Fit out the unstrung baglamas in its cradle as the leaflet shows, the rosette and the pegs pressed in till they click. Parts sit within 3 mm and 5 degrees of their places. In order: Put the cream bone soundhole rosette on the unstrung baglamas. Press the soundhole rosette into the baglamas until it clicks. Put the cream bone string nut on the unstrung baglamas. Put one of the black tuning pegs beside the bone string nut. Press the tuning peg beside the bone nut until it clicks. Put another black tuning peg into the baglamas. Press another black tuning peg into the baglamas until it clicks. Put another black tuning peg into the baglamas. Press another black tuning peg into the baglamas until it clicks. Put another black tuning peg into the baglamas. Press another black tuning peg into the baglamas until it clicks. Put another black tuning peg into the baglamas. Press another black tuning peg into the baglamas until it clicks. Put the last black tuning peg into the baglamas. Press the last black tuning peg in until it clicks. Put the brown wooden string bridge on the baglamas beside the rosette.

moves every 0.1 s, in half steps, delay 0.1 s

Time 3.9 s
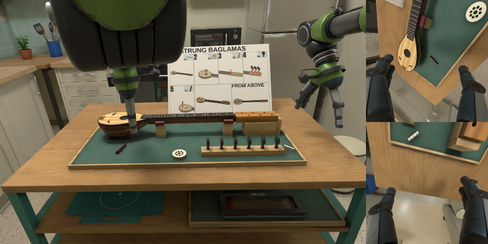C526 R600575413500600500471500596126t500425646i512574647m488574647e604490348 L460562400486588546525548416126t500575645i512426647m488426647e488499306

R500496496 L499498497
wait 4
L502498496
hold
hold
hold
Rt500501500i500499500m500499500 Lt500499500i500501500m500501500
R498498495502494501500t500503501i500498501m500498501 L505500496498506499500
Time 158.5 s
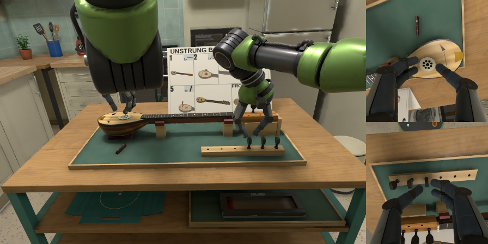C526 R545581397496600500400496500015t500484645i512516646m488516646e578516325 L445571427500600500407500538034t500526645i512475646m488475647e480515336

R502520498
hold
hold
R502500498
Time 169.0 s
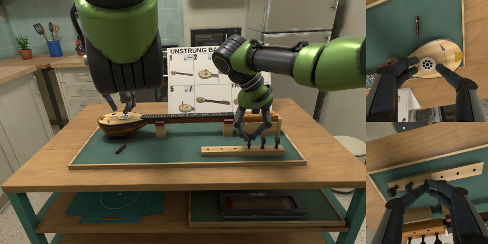C526 R545583397496600501401496512003t500490644i512510646m488510646e577514327 L445571427500600500407500538034t500526645i512475646m488475647e480515336

R502478498500480500500
R501478504500478500500
R501476508500474500500
R501476514500472500500
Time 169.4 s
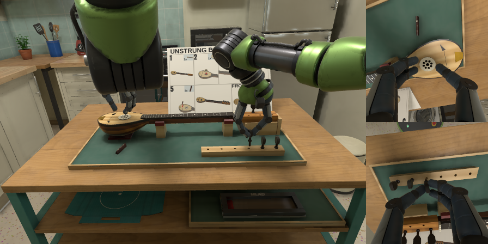C526 R545580397496600500400496501003t500490644i512510646m488510646e578515326 L445571427500600500407500538034t500526645i512475646m488475647e480515336

R503476519500470500500
R504476525500468500500
R505476527500466500500
R506478525502464500500
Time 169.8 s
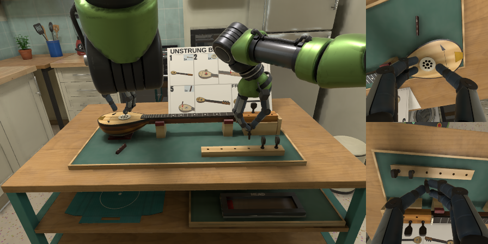C526 R545576401497600499402496483003t500490644i512510646m488510646e578515326 L445571427500600500407500538034t500526645i512475646m488475647e480515336

R506480521502464500500
R509482520502462502500
R509482520502462502500
R509482518500460502500
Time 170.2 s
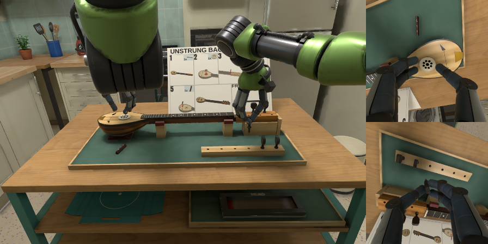C526 R546573405496600499408496462003t500490644i512510646m488510646e578515326 L445571427500600500407500538034t500526645i512475646m488475647e480515336

R509480518500460502500
R509480518500460502500
R509480518501460504500
R511482518501460504500
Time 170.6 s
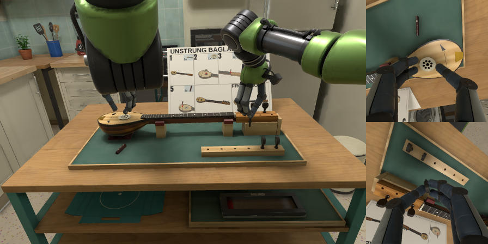C526 R547570409495600497419495442003t500490644i512510646m488510646e580516326 L445571427500600500407500538034t500526645i512475646m488475647e480515336

R511484518501460504500
R511486518500462502500
R511488520500462502500t500503499i500497499m500496498
R508490522500462502500
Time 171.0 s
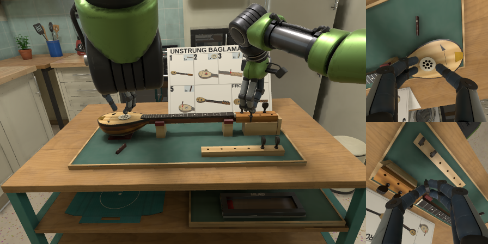C526 R549567412494600496435493425003t500490644i512510646m488510646e582516325 L445571427500600500407500538034t500526645i512475646m488475647e480515336

R508492522500464502500
R506494521500466500500m500496499
R506498523502468500500
R506498525502468500500
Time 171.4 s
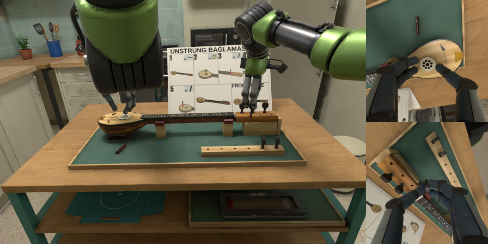C526 R550566417495600494454492412003t500490644i512510646m488510646e583516327 L445571427500600500407500538034t500526645i512475646m488475647e480515336

R506498525502470500500
R506500525500472500500
R506502525500474500500
R506502525500474502500
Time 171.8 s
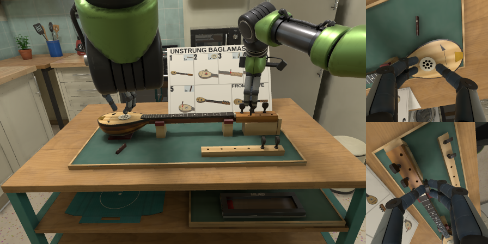C526 R550567421496600493468493406003t500490644i512510646m488510646e583515329 L445571427500600500407500538034t500526645i512475646m488475647e480515336

R506500525502476502500
R504502523502478500500
R503502519502480500500
R502500513
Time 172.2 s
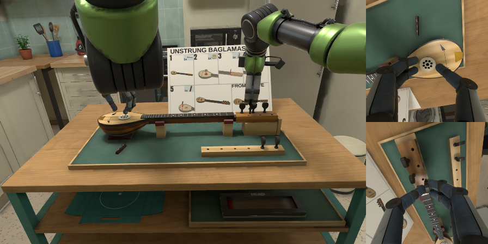C526 R551567425497600493481493402003t500490644i512510646m488510646e583514331 L445571427500600500407500538034t500526645i512475646m488475647e480515336

hold
R504498501500498500500
hold
hold
hold
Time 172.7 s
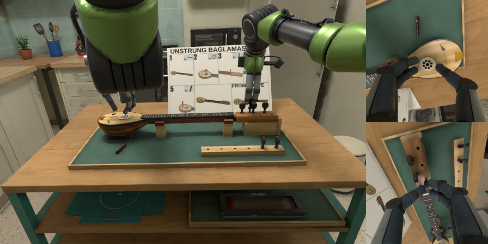C526 R551567427497600493486493401003t500490644i512510646m488510646e583514333 L445571427500600500407500538034t500526645i512475646m488475647e480515336

hold
R500500498500502500500
R500504498500504500500
R498506498500506502500
R500506498500506502500
R500504498
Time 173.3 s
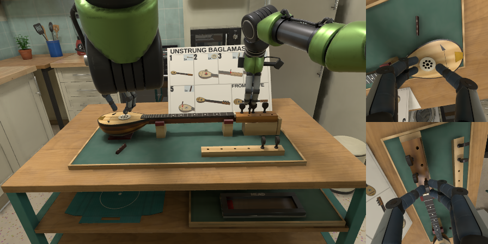C526 R551568427497600493483492402003t500490644i512510646m488510646e583513333 L445571427500600500407500538034t500526645i512475646m488475647e480515336

hold
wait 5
R503500496
R502502498
R502504498
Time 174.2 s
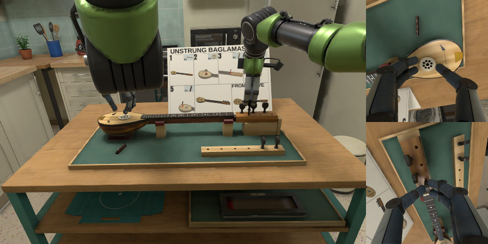C526 R551569427496600493482492402003t500490644i512510646m488510646e583513333 L445571427500600500407500538034t500526645i512475646m488475647e480515336

hold
R502502498
R502502498
R502504498
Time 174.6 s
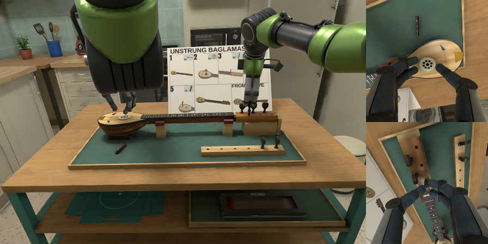C526 R551570427496600493482492402003t500490644i512510646m488510646e583513333 L445571427500600500407500538034t500526645i512475646m488475647e480515336

R502506498
R502506498
R502506498
R502506498
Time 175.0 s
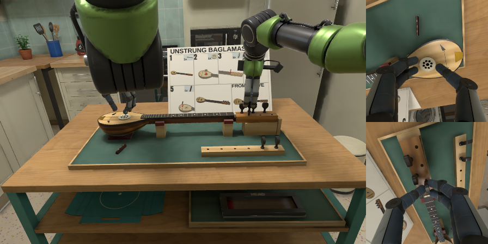C526 R551570427496600493482492402003t500490644i512510646m488510646e583513333 L445571427500600500407500538034t500526645i512475646m488475647e480515336

R500506498
Rm500495497
R500504498m500497498
R501502496500500500500m500499499
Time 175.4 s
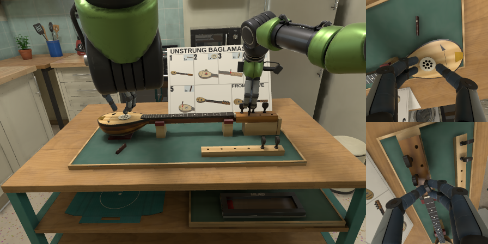C526 R551571427496600493482492402001t500491644i512510646m488507645e583513334 L445571427500600500407500538034t500526645i512475646m488475647e480515336

Ri500496499
Rt500503499
R502500498t500504499i500495498m500499500
Rm500498500
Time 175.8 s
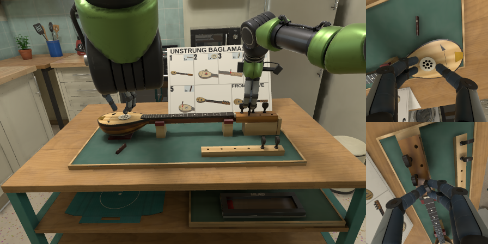C526 R551572427496600493482492402000t500491644i512510646m488507644e583513333 L445571427500600500407500538034t500526645i512475646m488475647e480515336

Ri500494498
hold
hold
Rt500502499i500497499m500499500
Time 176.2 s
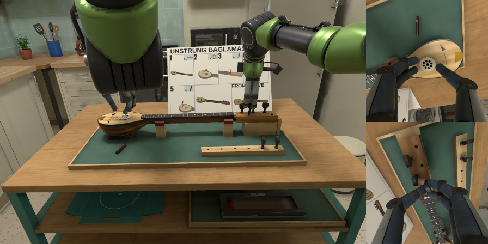C526 R551572427496600493482492402000t500492644i512509646m488506645e583513334 L445571427500600500407500538034t500526645i512475646m488475647e480515336

Rt500501500i500501500m500501500
Rt500498500i500502500m500502500
Rt500497500i500503500m500503500
Rt500496500i500503500m500504500
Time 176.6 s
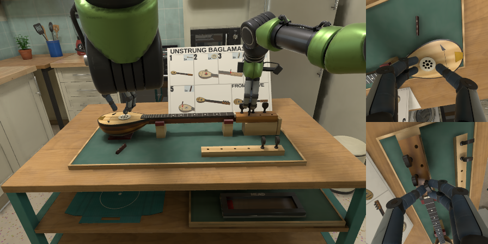C526 R551572427496600493482492402002t500491644i512511646m488507645e583513334 L445571427500600500407500538034t500526645i512475646m488475647e480515336

hold
Rt500497500m500503500
Rt500497501i500501500m500503501
R500498498500496500500t500497501i500501500m500504501
R500496498502488498500m500503502
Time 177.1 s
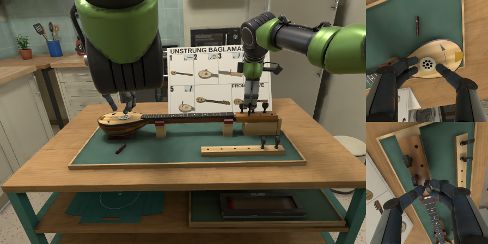C526 R551572427496600493482492402009t500486644i512514646m488512645e583513334 L445571427500600500407500538034t500526645i512475646m488475647e480515336

R502494498502480498500i500501500m500503501
R505494497505472497500
R505496495505470497500t500499500
R505498495505472497500
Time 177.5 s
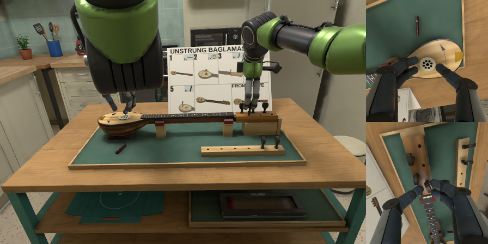C526 R551571427498600493492493401014t500484645i512515646m488515646e583514333 L445571427500600500407500538034t500526645i512475646m488475647e480515336

R505496495504478499500
hold
hold
hold
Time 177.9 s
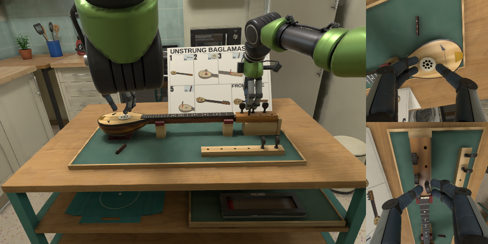C526 R551571427500600496505496400015t500484645i512515646m488516646e585515331 L445571427500600500407500538034t500526645i512475646m488475647e480515336

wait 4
R502500498
R504500499i500501500
Rt500503499i500498499m500498499
Rt500502500i500498500m500498500
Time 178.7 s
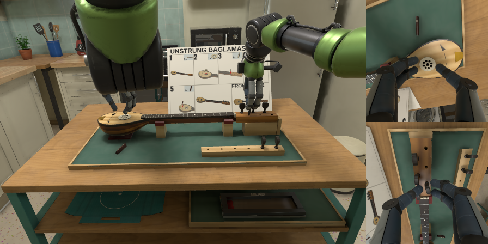C526 R552571427500600496506496400015t500484645i512515646m488515646e585515331 L445571427500600500407500538034t500526645i512475646m488475647e480515336

Rt500502500m500498500
Rt500505498i500496499m500496499
Rt500509497i500494498m500493498
Rt500505498i500496499m500496499
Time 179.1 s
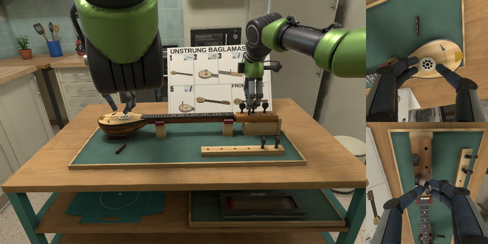C526 R552571427500600496506496400008t500488644i512512645m488513646e585515331 L445571427500600500407500538034t500526645i512475646m488475647e480515336

hold
Rm500497499
Rm500496499
Rt500503499i500498499
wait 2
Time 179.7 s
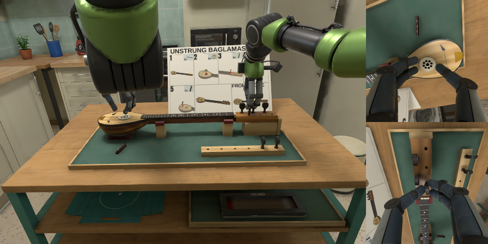C526 R552571427500600496506496400005t500489644i512510645m488511646e585515331 L445571427500600500407500538034t500526645i512475646m488475647e480515336

Rt500504499m500496499
Ri500498500
Ri500497499m500495498
Rt500505498
Ri500496499m500494498
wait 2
R503500496500506498500t500506498
R501500496501514496500
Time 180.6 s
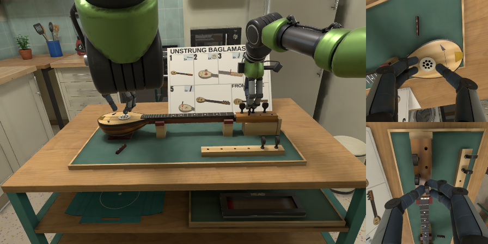C526 R552571427500600496506496400004t500489644i512510645m488511646e585515331 L445571427500600500407500538034t500526645i512475646m488475647e480515336

R501500496501522494500i500496498m500494498
R499500496501528492500i500495498
R499500496501528492500
R498500498501522492500
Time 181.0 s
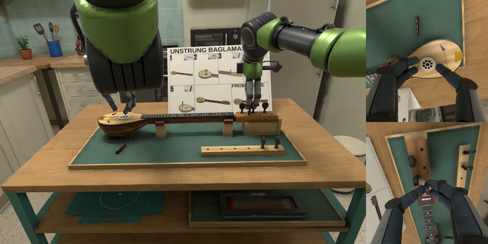C526 R552571426503600496493496400004t500490644i512509645m488511646e583514331 L445571427500600500407500538034t500526645i512475646m488475647e480515336

R500498498501514496500
hold
hold
hold
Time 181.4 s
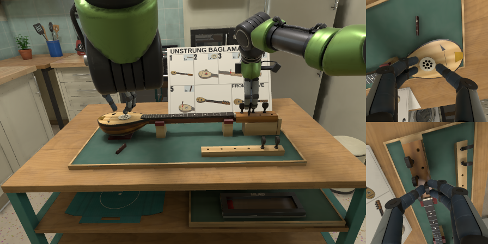C526 R551571426505600496485497401004t500490644i512509645m488511646e582514332 L445571427500600500407500538034t500526645i512475646m488475647e480515336

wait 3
Rt500503499i500498499m500497499
Rt500501500i500499500m500500501
R502496498t500498500i500502500m500502500
R500490498500498500500
R500482498502494502500
R500474498503488505500
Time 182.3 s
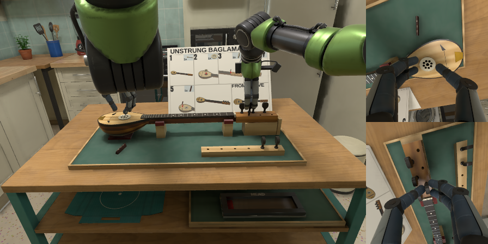C526 R551571426505600496485497401007t500488644i512511646m488513646e582514332 L445571427500600500407500538034t500526645i512475646m488475647e480515336

R502472498505482507500
R502474500504480509500
R502480500505482507500t500499500i500501500m500501500
Rt500498501i500502501
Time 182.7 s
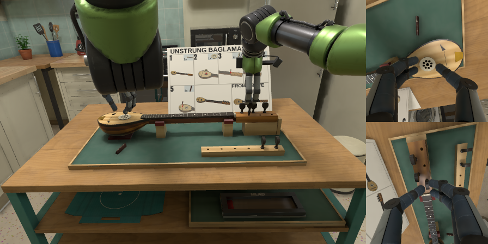C526 R551567427502600498494498400008t500488644i512511645m488513646e583515330 L445571427500600500407500538034t500526645i512475646m488475647e480515336

Rt500498501
Rt500498501i500502501
Rm500501501
hold
hold
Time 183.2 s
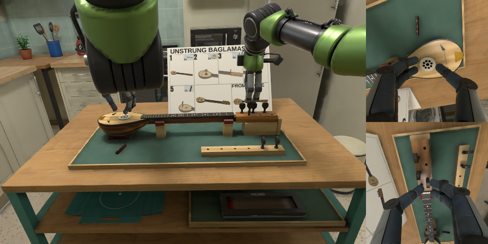C526 R551566427501600500498500400012t500485645i512514646m488515647e584515330 L445571427500600500407500538034t500526645i512475646m488475647e480515336

hold
R503498496t500504500i500496500m500494499
R505498497
Rt500504500i500495500m500495500
Rt500504500i500495500m500496500
Rt500504500i500495500m500496500
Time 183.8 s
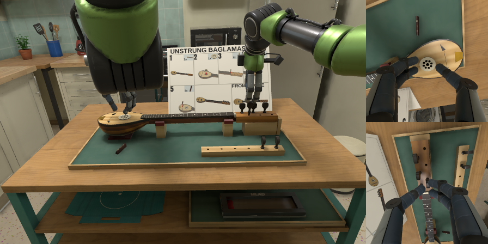C526 R551565427501600500498500400004t500489645i512510646m488510646e584515329 L445571427500600500407500538034t500526645i512475646m488475647e480515336

Rt500504500i500495500m500495500
Rt500502499i500498499m500498499
Rt500511495i500492496m500492496
Rt500520489i500484492m500485492
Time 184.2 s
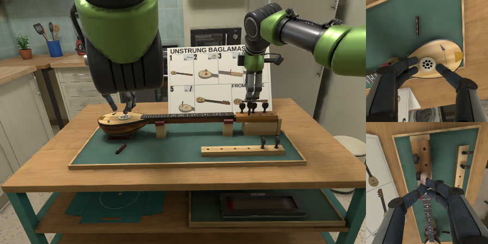C526 R551565427501600500498500400000t500493645i512505646m488505646e584515329 L445571427500600500407500538034t500526645i512475646m488475647e480515336

Rt500525484i500480489m500480489
hold
hold
Rt500519488m500483491
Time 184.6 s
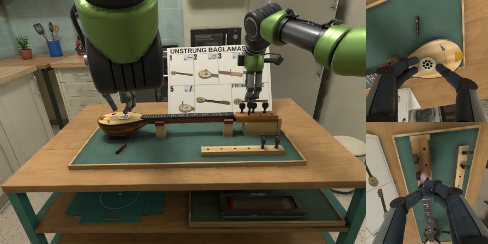C526 R551565427501600500498500400000t500500641i512501644m488501644e584515329 L445571427500600500407500538034t500526645i512475646m488475647e480515336

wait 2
R502500498
R502506498
R502512498
R502516498
R503516496
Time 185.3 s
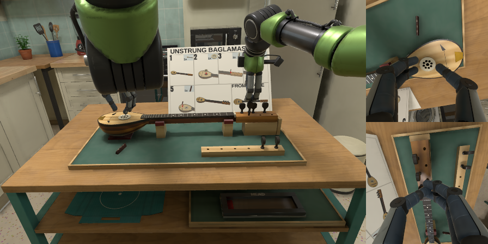C526 R551567427501600500498500400000t500500641i512501644m488501644e584515329 L445571427500600500407500538034t500526645i512475646m488475647e480515336

R503518496
R501514496
hold
R503510494
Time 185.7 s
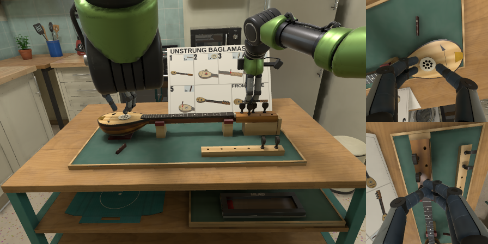C526 R551568427501600500498500400000t500500641i512501644m488501644e584515329 L445571427500600500407500538034t500526645i512475646m488475647e480515336

R503510494
R503512494
R503512494
R503512494
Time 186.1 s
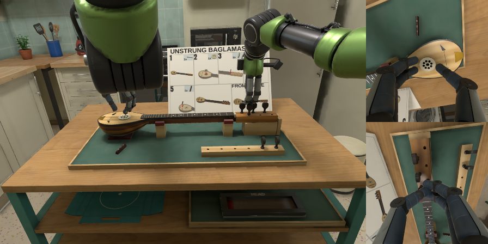C526 R551569427501600500498500400000t500501641i512500644m488501644e584515329 L445571427500600500407500538034t500526645i512475646m488475647e480515336

R503510494
R503510494
R503512494
R503512494
hold
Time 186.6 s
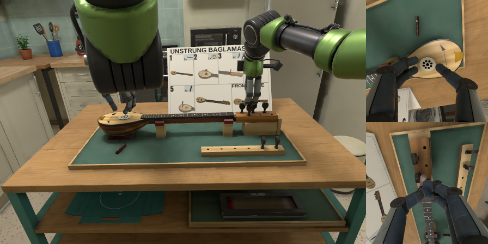C526 R551570427501600500498500400000t500501641i512500644m488500644e584515329 L445571427500600500407500538034t500526645i512475646m488475647e480515336

R503514494
hold
hold
R505514493
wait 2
R503500496
R503498492
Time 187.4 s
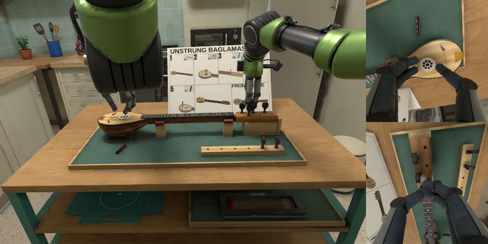C526 R551570427500600501498501400000t500501641i512500644m488500644e584515329 L445571427500600500407500538034t500526645i512475646m488475647e480514336

R505492493
R505486493t500517489i500485492m500485491
R505482497t500510494i500491495m500492495
R503482496t500495501i500505500m500505500
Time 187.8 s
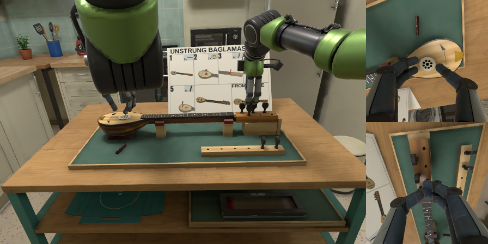C526 R551569427501600500498500400000t500501641i512500644m488500644e585516329 L445571428500600500407500538034t500526645i512475646m488475647e480515336

Rt500484504i500514502m500514502
R500494498t500484504i500514502m500514502
Ri500511503
hold
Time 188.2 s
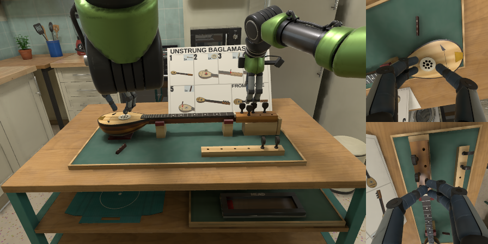C526 R552567426501600500498500400004t500489644i512510645m488510645e585515329 L445571427500600500407500538034t500526645i512475646m488475647e480515336

Rm500502501
Ri500501500
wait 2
R501496492500506502500
R503496486500514502500
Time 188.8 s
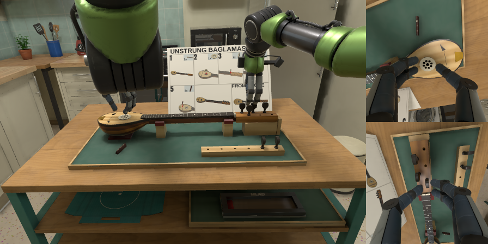C526 R551567427501600500498500400015t500484645i512515647m488516647e584515329 L445571427500600500407500538034t500526645i512475646m488475647e480515336

R502494480500520502500
R500494478500522500500
R500494476498524500500
R503494474498524500500
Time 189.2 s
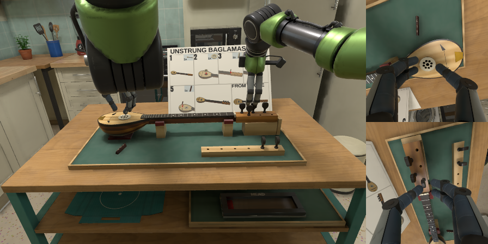C526 R551566423500600499486499401015t500484645i512515647m488516647e584516327 L445571427500600500407500538034t500526645i512475646m488475647e480515336

R505494474498526502500
R505496472500528502500
R505496472500530502500
R503498472498532500500
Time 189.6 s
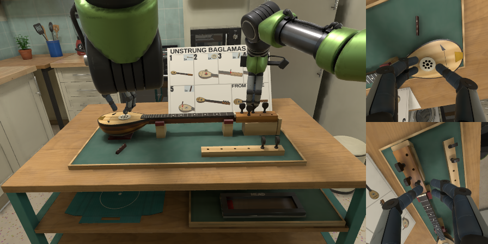C526 R552565420499600499472499404015t500484645i512515647m488516647e584517325 L445571427500600500407500538034t500526645i512475646m488475647e480515336

R505500472498534500500
R507500475498536500500
R507502475498536500500
R504504476498538500500
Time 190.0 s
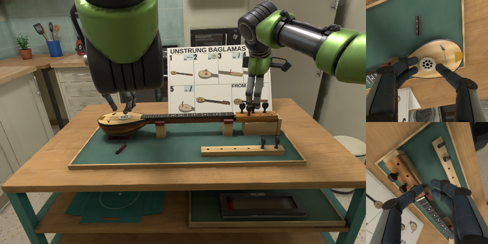C526 R552566415498600498453498412015t500484645i512515647m488516647e584517324 L445571427500600500407500538034t500526645i512475646m488475647e480515336

R505508474498538500500
R505512472498540502500
R507514473498540502500
R509516473500540502500
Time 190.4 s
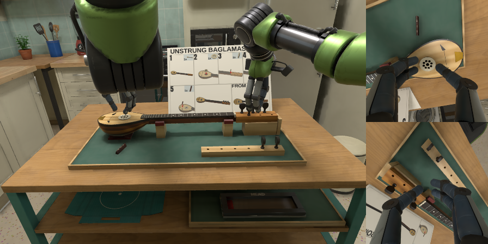C526 R553567411497600497435496424015t500484645i512515647m488516647e584517323 L445571427500600500407500538034t500526645i512475646m488475647e480515336

R509518475500540500500
R507518475498540500500
R505518472498540500500
R505518472498540502500
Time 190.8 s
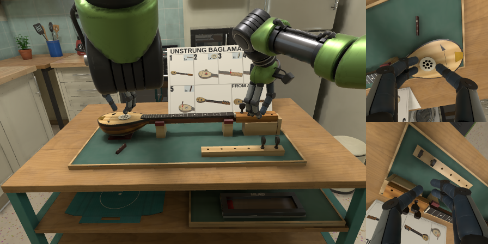C526 R554570407497600498419496442015t500484645i512515647m488516647e583518322 L445571427500600500407500538034t500526645i512475646m488475647e480515336

R505518472500540502500
R507518475500538502500
R505518474500536500500
R505518474498536500500
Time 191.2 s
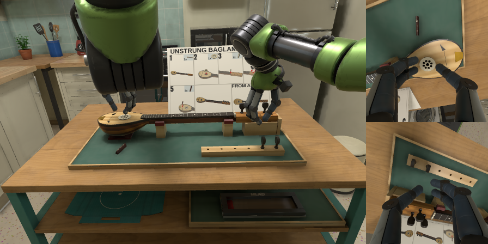C526 R554573403495600498408495462015t500484645i512515647m488516647e583518322 L445571427500600500407500538034t500526645i512475646m488475647e480515336

R505518472498536500500
R505516472500536500500
R507516475500534500500
R506516477500532500500
